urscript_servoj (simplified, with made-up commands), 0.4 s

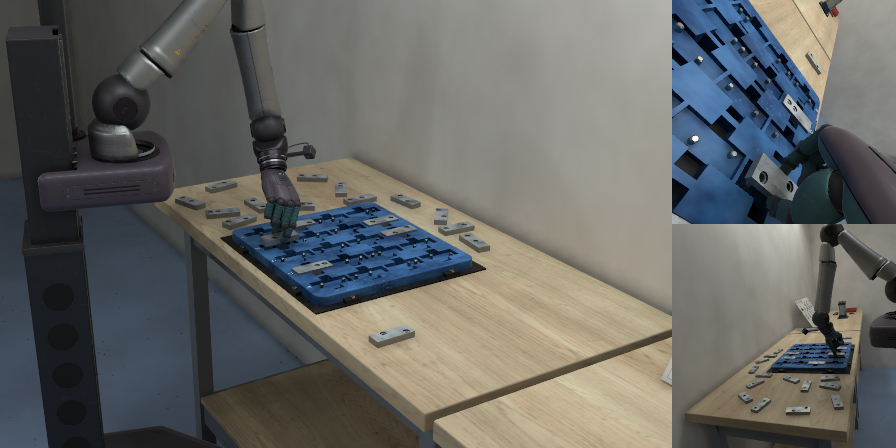R joints -5 45 8 123 -67 48 143, 370 -48 45, -24 -7 -97, 27 -96 0, 11, tips 16 29 124, 15 67 125, 6 43 69, -10 40 63, -18 34 62. Torso joints 761. Base. Camera -7 -1902 810, 24 90 -37, 97 -26 0
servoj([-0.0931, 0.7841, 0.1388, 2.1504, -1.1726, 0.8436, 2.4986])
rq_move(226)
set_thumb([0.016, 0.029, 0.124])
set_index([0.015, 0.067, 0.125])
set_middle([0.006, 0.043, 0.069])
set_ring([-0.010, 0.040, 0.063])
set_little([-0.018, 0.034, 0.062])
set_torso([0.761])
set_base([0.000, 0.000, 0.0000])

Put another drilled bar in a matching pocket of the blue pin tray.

servoj([-0.1085, 0.8111, 0.1349, 2.1441, -1.1815, 0.8369, 2.5268])
rq_move(255)
set_thumb([0.021, 0.069, 0.104])
set_index([0.023, 0.024, 0.102])
set_middle([0.006, 0.043, 0.070])
set_ring([-0.010, 0.040, 0.062])
set_little([-0.017, 0.034, 0.062])
